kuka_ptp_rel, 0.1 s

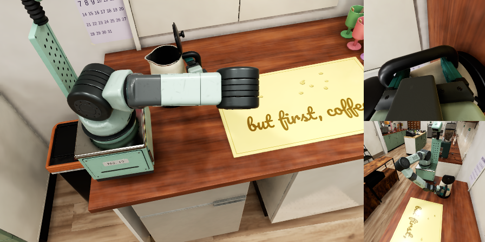R joints 19 80 40 123 82 33 -102, 274 297 1018, -18 95 -24, 7 -23 -97, 82. Camera 210 -571 1819, 0 60 -80, 99 -13 -9

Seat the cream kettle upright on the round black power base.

PTP_REL {A1 0.11, A2 -0.25, A3 -0.05, A4 0.03, A5 -0.31, A6 0.14, A7 0.41}
GRIP(71.6)
